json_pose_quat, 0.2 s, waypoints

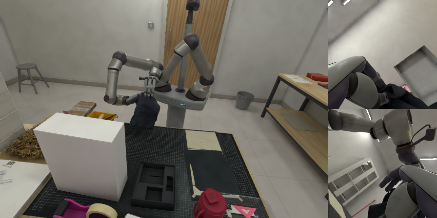R 471 -49 127, 24 90 -36, -24 41 88, 75, tips 16 6 137, 27 97 138, 6 97 138, -16 97 133. L 553 -20 255, 74 26 -62, -58 -22 -78, 1, tips 16 -38 137, 23 -56 138, 5 -55 139, -12 -52 134. Camera 1281 368 654, -81 -31 -50, -40 91 7
{"right": {"position": [0.471, -0.049, 0.127], "rotation": [0.171, -0.036, 0.822, 0.541], "gripper": 0.075, "thumb": [0.016, 0.006, 0.137], "index": [0.027, 0.097, 0.138], "middle": [0.006, 0.097, 0.138], "ring": [-0.016, 0.097, 0.133]}, "left": {"position": [0.553, -0.020, 0.255], "rotation": [0.354, -0.738, 0.516, -0.252], "gripper": 0.001, "thumb": [0.016, -0.038, 0.137], "index": [0.023, -0.056, 0.138], "middle": [0.005, -0.055, 0.139], "ring": [-0.012, -0.052, 0.134]}}

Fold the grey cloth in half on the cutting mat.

{"right": {"position": [0.476, -0.040, 0.125], "gripper": 0.066, "thumb": [0.016, 0.010, 0.137], "index": [0.027, 0.092, 0.138], "middle": [0.005, 0.092, 0.138], "ring": [-0.015, 0.091, 0.133]}, "left": {"gripper": 0.000, "thumb": [0.021, -0.078, 0.119], "index": [0.021, -0.031, 0.127], "middle": [0.005, -0.043, 0.132]}}
